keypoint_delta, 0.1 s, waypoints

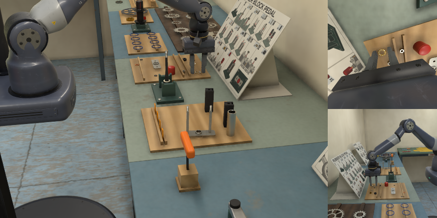R 117 586 1397, 0 100 0, -99 0 -16, 31. Base. Camera 1456, -1 47 88, 100 2 0

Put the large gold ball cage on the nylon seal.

R500500500504500502496500499 B500500499
